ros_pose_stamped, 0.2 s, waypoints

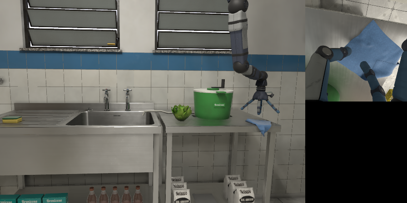R 329 -16 962, 0 0 -100, -95 -32 0, 31, tips 0 -23 147, 114 0 130, 0 23 147, -115 0 129. Base. Camera -1202 -705 1229, 63 77 -13, 77 -63 1
pose: {position: {x: 0.3291, y: -0.0157, z: 0.9615}, orientation: {x: 0.811, y: -0.584, z: 0.002, w: 0.001}}
gripper: {position: 0.0307}
thumb: {thumb_x: 0.0000, thumb_y: -0.0234, thumb_z: 0.1469}
index: {index_x: 0.1139, index_y: 0.0000, index_z: 0.1299}
middle: {middle_x: -0.0003, middle_y: 0.0233, middle_z: 0.1469}
ring: {ring_x: -0.1147, ring_y: -0.0002, ring_z: 0.1290}
base: {forward: 0.0000, left: 0.0000, turn_left: 0.000}

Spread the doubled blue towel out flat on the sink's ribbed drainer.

pose: {position: {x: 0.3319, y: -0.0129, z: 0.9614}, orientation: {x: 0.797, y: -0.603, z: 0.001, w: 0.001}}
thumb: {thumb_x: 0.0000, thumb_y: -0.0233, thumb_z: 0.1469}
index: {index_x: 0.1139, index_y: 0.0000, index_z: 0.1296}
middle: {middle_x: -0.0003, middle_y: 0.0232, middle_z: 0.1470}
ring: {ring_x: -0.1150, ring_y: -0.0002, ring_z: 0.1286}
base: {forward: -0.0001, left: 0.0000, turn_left: 0.000}
